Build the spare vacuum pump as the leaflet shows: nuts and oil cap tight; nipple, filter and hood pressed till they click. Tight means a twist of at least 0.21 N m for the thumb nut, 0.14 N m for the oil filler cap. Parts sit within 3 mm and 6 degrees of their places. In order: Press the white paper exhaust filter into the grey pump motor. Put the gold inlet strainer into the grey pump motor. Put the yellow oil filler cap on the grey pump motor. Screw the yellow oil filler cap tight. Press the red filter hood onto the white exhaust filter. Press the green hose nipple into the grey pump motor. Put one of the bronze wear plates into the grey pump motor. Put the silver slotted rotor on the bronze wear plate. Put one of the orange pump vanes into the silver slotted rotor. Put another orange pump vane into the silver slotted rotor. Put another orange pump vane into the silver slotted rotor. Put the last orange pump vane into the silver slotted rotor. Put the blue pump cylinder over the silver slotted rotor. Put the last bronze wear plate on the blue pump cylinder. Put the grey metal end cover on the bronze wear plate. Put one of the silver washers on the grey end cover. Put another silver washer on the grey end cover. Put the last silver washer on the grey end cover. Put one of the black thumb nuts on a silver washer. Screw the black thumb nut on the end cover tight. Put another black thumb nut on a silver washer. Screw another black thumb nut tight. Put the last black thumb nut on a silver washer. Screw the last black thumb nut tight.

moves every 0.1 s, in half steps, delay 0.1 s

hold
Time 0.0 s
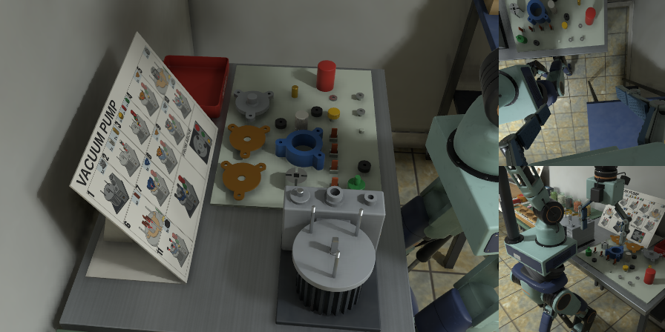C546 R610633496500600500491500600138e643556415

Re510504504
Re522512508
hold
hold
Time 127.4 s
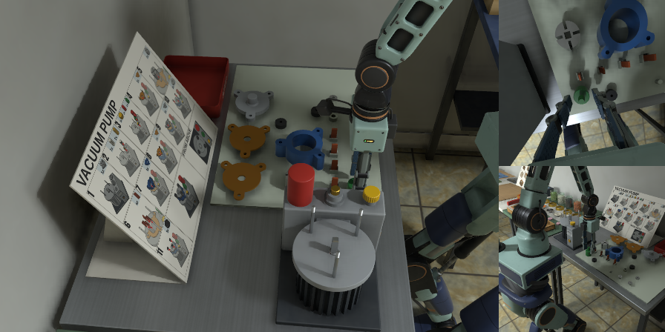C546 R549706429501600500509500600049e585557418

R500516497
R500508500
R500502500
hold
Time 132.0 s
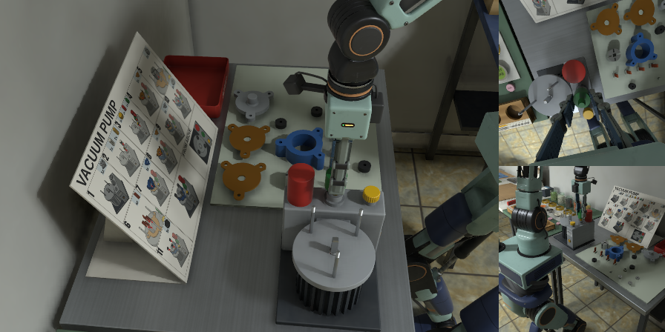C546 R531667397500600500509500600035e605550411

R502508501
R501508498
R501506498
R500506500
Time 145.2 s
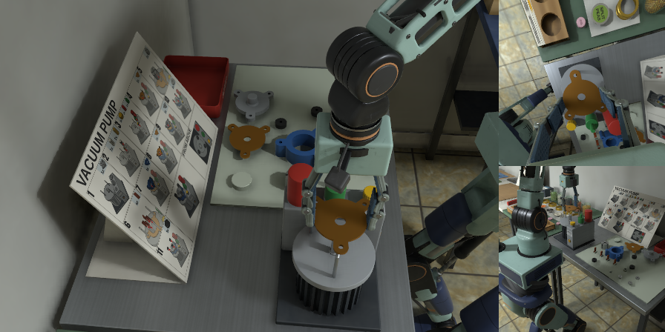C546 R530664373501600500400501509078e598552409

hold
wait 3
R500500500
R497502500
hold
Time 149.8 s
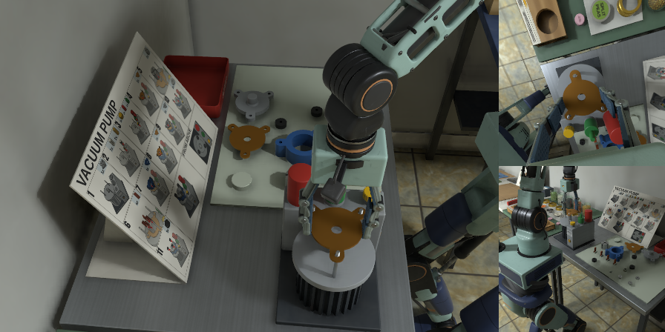C546 R529669373500600500400500509078e595553408

hold
R500500500500500500500
hold
hold
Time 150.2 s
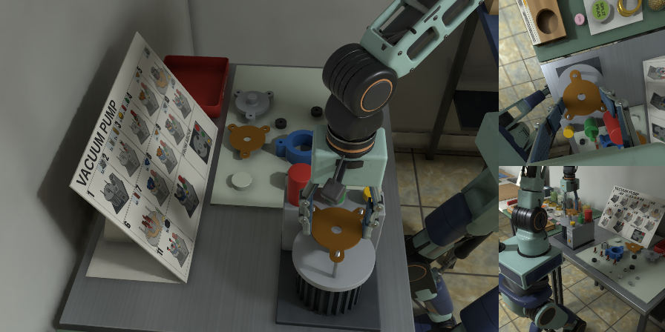C546 R529669373500600500400500509078e595553408

hold
R502498501
R502496501
R502494501
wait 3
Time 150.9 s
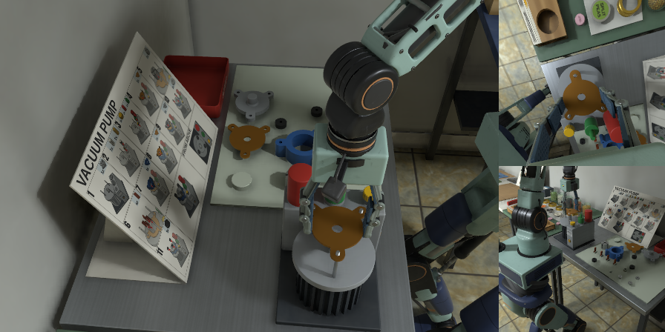C546 R530669373501600500400501509078e596553408

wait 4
R501498498
R501500498
hold
R500502500
R500502500
R500502500
R500502500
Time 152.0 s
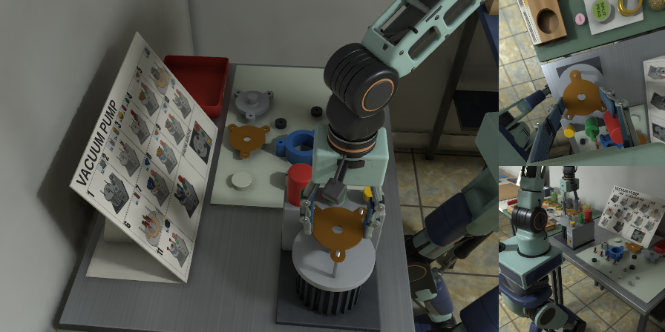C546 R530669373500600500400500509078e596553408

R500504500
hold
R500500500
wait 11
R500502497
hold
hold
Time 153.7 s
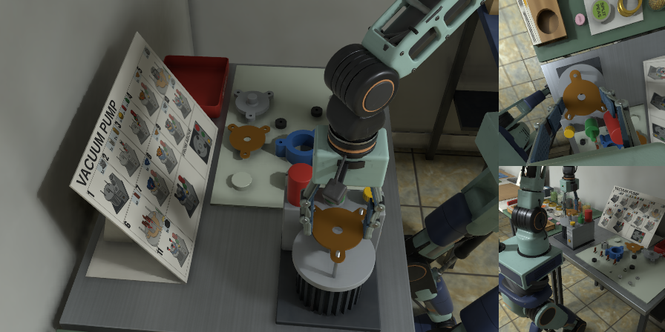C546 R530670373500600500400500510078e595553408

R500498500
hold
R500500500
hold
R500502500
R500502500
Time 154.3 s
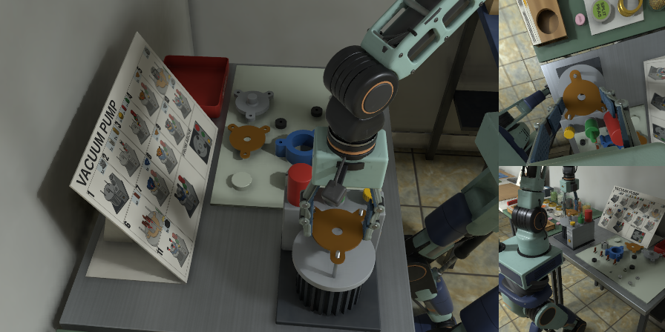C546 R530670373500600500400500509078e595553408

R500502500
hold
R502500501
hold
hold
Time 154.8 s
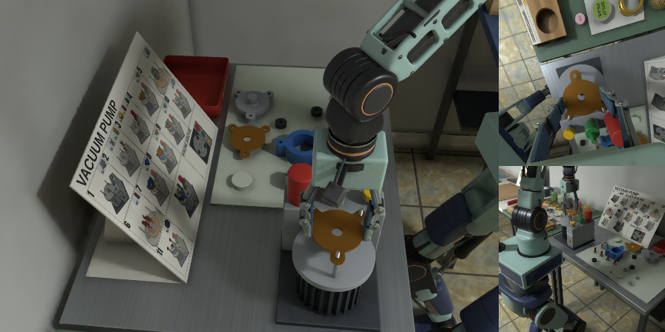C546 R530670373500600500400500509078e595553408

R500500500
R500504500
R500508500
R500510500
R500510500
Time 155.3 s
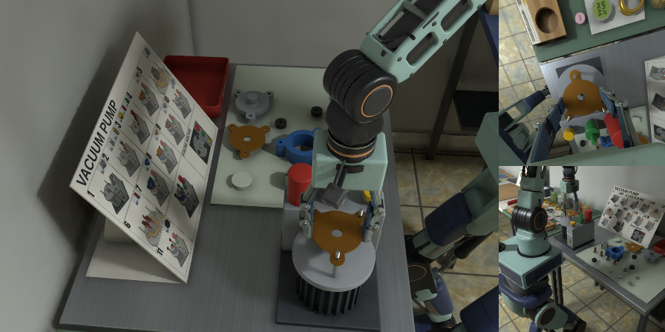C546 R530672373501600500400501509078e594554407

R500510500
R500508500
R500508500
R498510499
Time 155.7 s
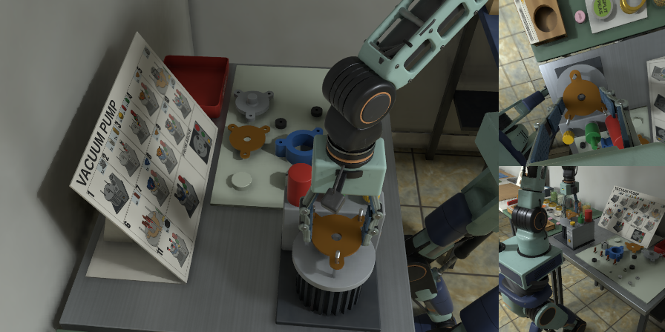C546 R530674373501600500400501509078e593554407

R498512499
R500512500
R500510500
R500510500
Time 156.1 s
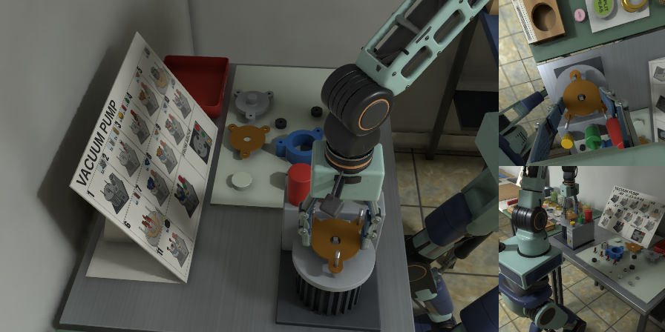C546 R530677373500600500400500509078e591555407

R503510500
R503510500
R500508500
R500508500
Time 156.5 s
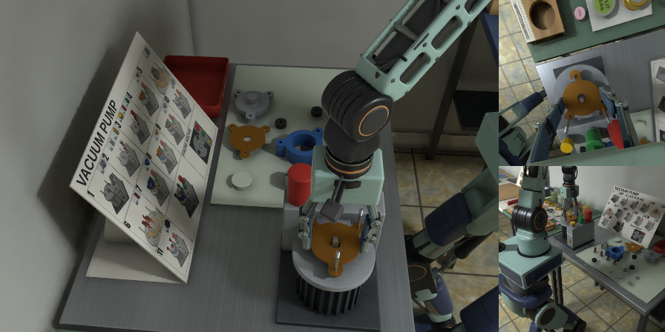C546 R530679373500600500400500510078e590555406

R500508500
R500510500
R500510500
R500508500
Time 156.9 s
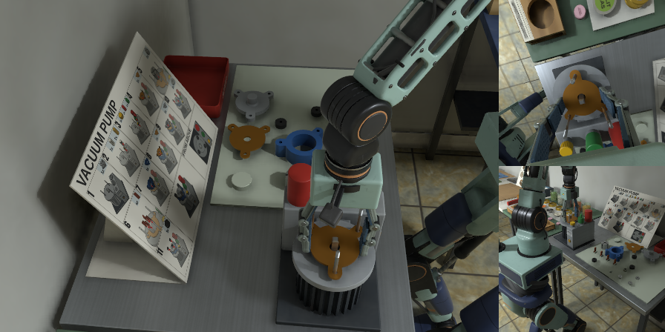C546 R530682373501600500400501509078e589556406

R500504500
R500498500
hold
hold
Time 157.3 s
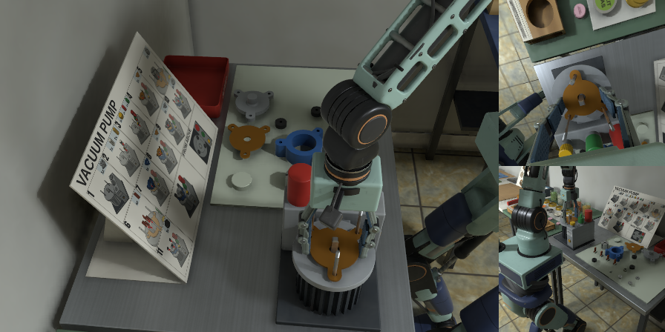C546 R530682373500600500400500509078e589556406

hold
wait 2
R500500500500500500514
R500500500500500500513
hold
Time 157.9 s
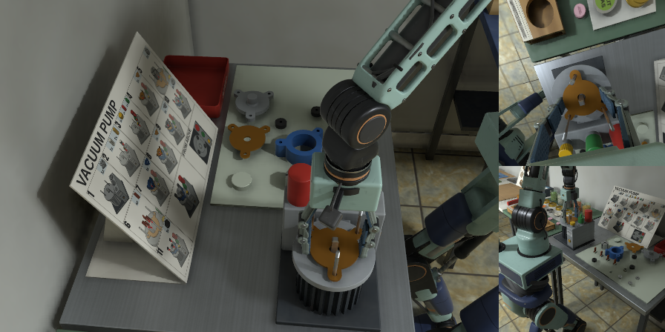C546 R530682373501600500400500509084e589556406

hold
hold
hold
R500494500
R500486500
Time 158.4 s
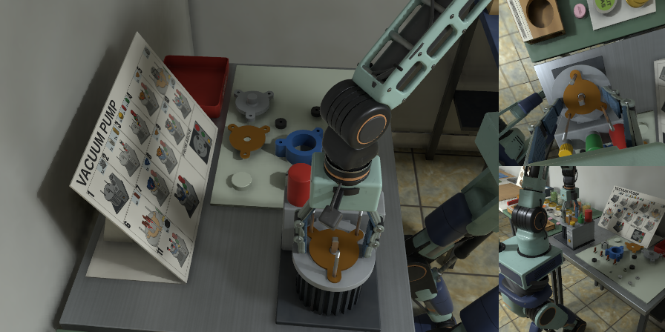C546 R530682373501600500400501509091e589556406

R499474502
R499464502
R500452500
R500442500
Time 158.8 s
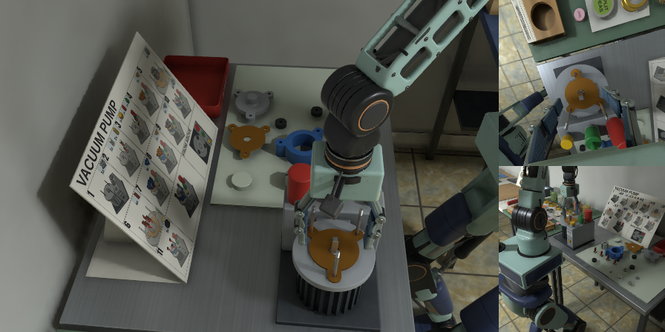C546 R530674373500600500400500510091e593554407

R499430502
R498426506500500500496
R493432526
R489448549500500500492
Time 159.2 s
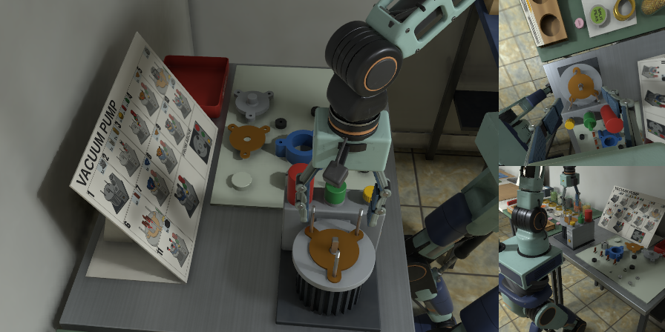C546 R529659375500600500400500509087e601551410

R486470568
R487492579501500498494
R486502583
R486502586500500500494
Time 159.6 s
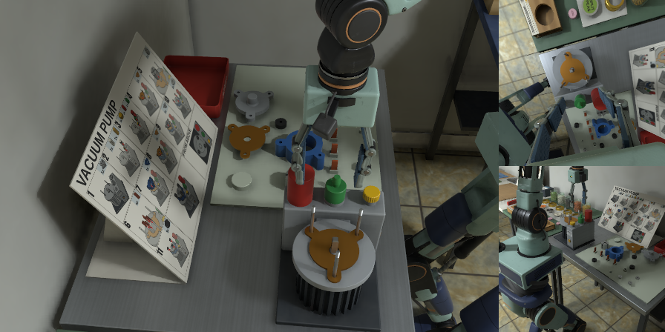C546 R526655392500600500400500509076e603550414

R486502586
R484502585500500500494
R483500586
R484500582503500500494
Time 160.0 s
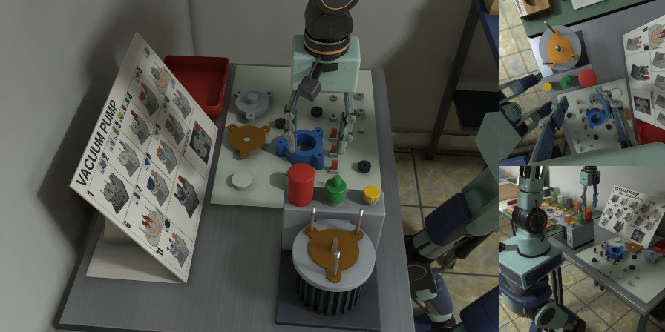C546 R523655408500600499400500509066e603550417

R487510582
R488526580
R489548565
R490566545
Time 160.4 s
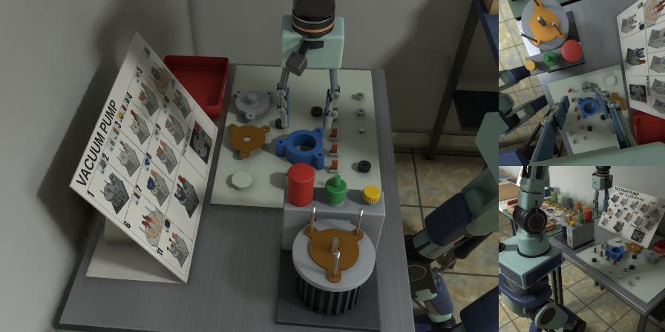C546 R520661427501600500400501509060e598552421

R493578529
R496578520500500500503
R495582517500500500503
R495584514500500503497
